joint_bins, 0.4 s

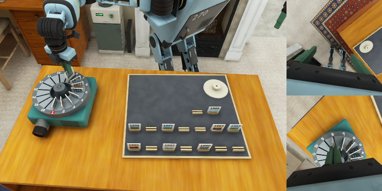R joints 110 140 -85 98 -87 93 19, 32 -714 158, 0 0 -100, 87 49 0, 2. L joints 125 37 -75 113 108 -106 80, 407 145 284, 0 0 -100, 0 -100 0, 110. Torso joints 438. Base. Camera 736 -804 818, -50 34 -80, 56 83 0

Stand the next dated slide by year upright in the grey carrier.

129 129 124 131 127 125 130 0 128 128 128 128 128 128 128 255 128 128 128 128
